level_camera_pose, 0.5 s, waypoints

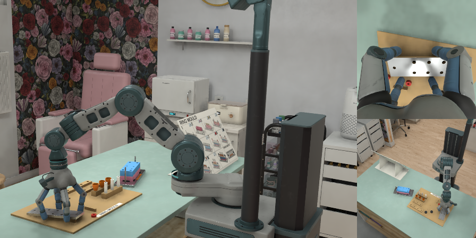R -388 641 1477, 7 100 -4, -44 6 89, 104, tips 0 -61 158, 62 0 158, 0 62 157, -61 0 157. Base. Camera 1522, 1 20 98, 100 -3 0
R403660619507600496456506589104t500500500i500500500m500500500r500500500 B500500500

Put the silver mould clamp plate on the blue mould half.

R403660619507600496456506589093t500505500i495500500m500495500r505500500
